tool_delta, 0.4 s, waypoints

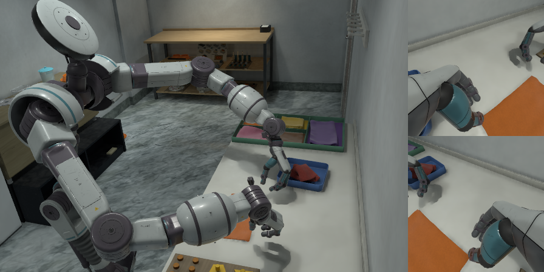R 135 944 1075, -37 82 44, 92 38 6, 26, tips 21 35 153, 30 81 154, 5 81 154. L 213 941 1350, -55 82 -18, -74 -38 56, 26, tips 21 -35 153, 30 -81 154, 5 -81 154. Base. Camera 1024, -3 45 89, 100 7 0

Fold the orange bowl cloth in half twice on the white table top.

R512483515500493486501t500498500i500501500m500501500 L509512510504497493501t500501500i500499500m500499500 B500500500
